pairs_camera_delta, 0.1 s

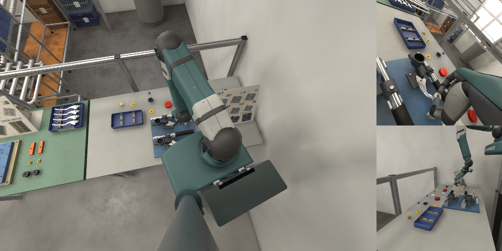R -71 -30 1005, 7 48 87, -50 -74 45, 5, tips 18 32 107, 18 60 108, 6 45 65. Base. Head -25 68. Camera 1069, 0 -37 -93

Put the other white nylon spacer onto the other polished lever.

position x=-16 y=+49 z=-19 rotation rx=+0.0 ry=-2.8 rz=-7.0 grip=-5 thumb thumb_x=+0 thumb_y=+2 thumb_z=-2 index index_x=+0 index_y=-5 index_z=-2 middle middle_x=+0 middle_y=+0 middle_z=+0 | base forward=+0 left=+0 turn_left=+0.0
